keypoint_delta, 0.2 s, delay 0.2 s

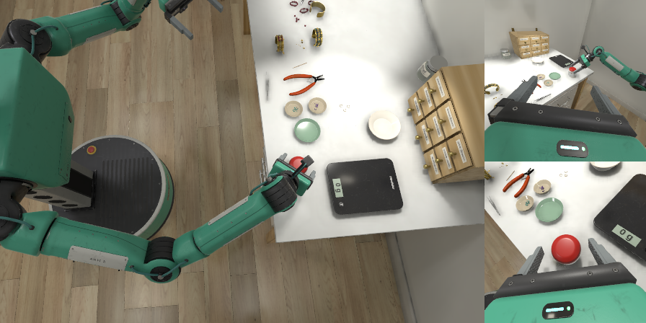R 168 900 272, 38 72 58, 83 0 -56, 92. L -110 679 627, 73 25 -64, -67 4 -74, 110. Camera 962, -1 95 30, 100 1 0

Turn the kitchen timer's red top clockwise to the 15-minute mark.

R503505505501501499501500499 L500500500500500500500500500
